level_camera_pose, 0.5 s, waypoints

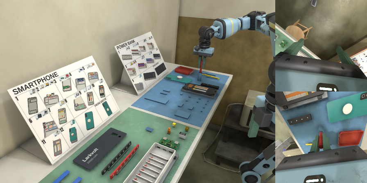R 397 497 1290, 0 100 0, -86 0 51, 11. L 317 377 416, 0 100 0, 8 0 -100, 110. Base. Camera 1418, 0 46 89, 100 0 0
R599624572500600500414500551011 L579594354500600500508500400110 B500500500

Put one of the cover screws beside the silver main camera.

R599626573500600500414500551007 L579594354500600500507500400110
